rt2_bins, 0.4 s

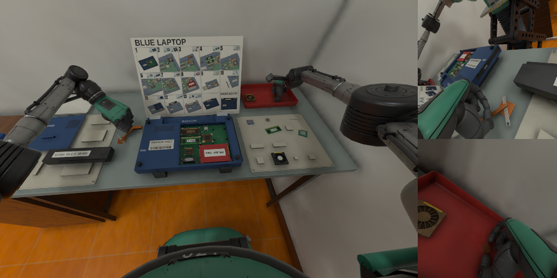R 724 -414 -26, 2 -6 -100, 99 -16 3, 15, tips 17 26 106, 18 67 107, 6 44 73, -10 40 65, -21 39 59. L 536 276 2, -5 -8 -100, 52 85 -9, 0, tips 17 -39 106, 19 -51 107, 7 -44 68, -10 -41 60, -22 -41 55. Base. Head -6 46. Camera 136 -8 453, 59 -7 -80, -10 -100 1

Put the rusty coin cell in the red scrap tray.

0 128 129 145 128 128 128 217 128 126 129 127 131 129 128 128 130 128 128 130 128 128 129 128 128 128 128 128 128 255 128 128 128 128 128 128 128 128 128 128 128 128 128 128 128 128 128 128 128 128
